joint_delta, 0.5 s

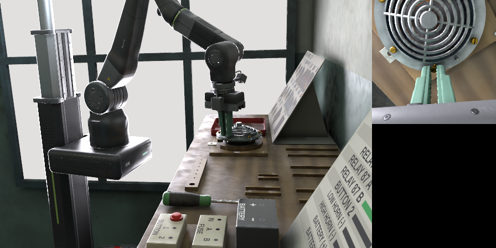R joints 8 35 85 6 59 -84, 544 -114 69, 3 8 -100, 96 -29 0, 8. Torso joints 424. Base. Camera 893 -1253 378, -38 90 -23, 92 38 -4

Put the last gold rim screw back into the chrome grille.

R501503500500497499492 B500500500
